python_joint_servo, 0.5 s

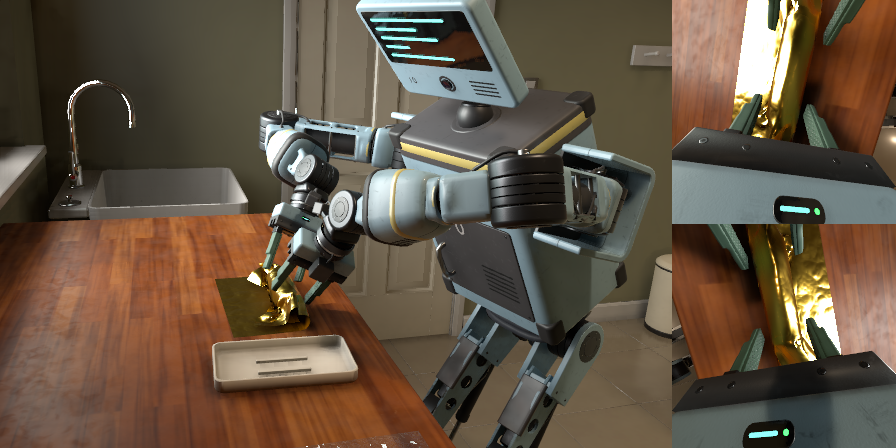R joints 125 49 -102 133 -122 63 14, 472 -120 42, 50 30 -81, 86 -25 44, 59. L joints 134 26 -112 111 -98 38 -21, 503 -21 42, 27 -52 -81, -86 25 -45, 59. Torso joints 395. Camera 1014 936 495, -51 -81 -29, -85 52 4
right.servo_j([2.184, 0.849, -1.772, 2.325, -2.134, 1.101, 0.242])
right.gripper.move(0.059)
left.servo_j([2.337, 0.450, -1.953, 1.930, -1.717, 0.665, -0.368])
left.gripper.move(0.059)
torso.move(0.395)

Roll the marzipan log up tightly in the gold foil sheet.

right.servo_j([2.160, 0.837, -1.788, 2.364, -2.294, 1.149, 0.297])
left.servo_j([2.333, 0.462, -1.980, 1.985, -1.957, 0.622, -0.205])
torso.move(0.393)
